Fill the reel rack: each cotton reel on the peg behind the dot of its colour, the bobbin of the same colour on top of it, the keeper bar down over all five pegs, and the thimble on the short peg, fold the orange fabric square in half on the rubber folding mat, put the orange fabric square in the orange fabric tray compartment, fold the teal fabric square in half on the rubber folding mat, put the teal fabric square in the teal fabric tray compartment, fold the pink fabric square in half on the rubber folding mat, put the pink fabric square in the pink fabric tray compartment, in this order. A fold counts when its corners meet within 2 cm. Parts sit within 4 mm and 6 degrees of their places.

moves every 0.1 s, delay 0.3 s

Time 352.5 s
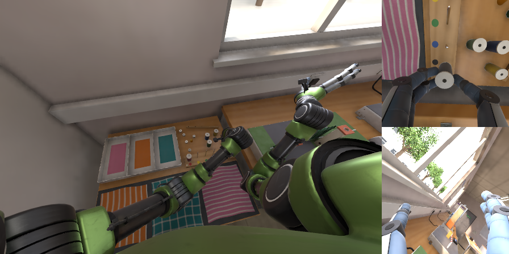C555 R635575367569464562522428434127t500425646i512574647m488574647e569651279 L547671335500600500483500599021t500520645i512480646m488483646e484640267 E490555

L499506498
L500506498
L499506499
L499506499
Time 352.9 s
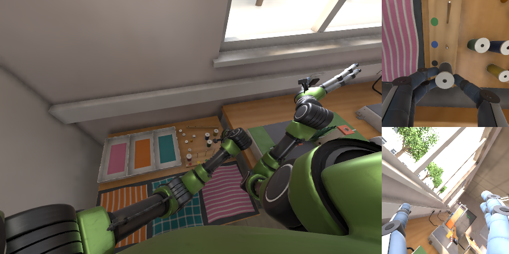C555 R635575367569464562522428434127t500425646i512574647m488574647e569651279 L547674335500600500483500599021t500520645i512480646m488483646e483640267 E490555

L499506499
L499506499
L499506499
L499506499
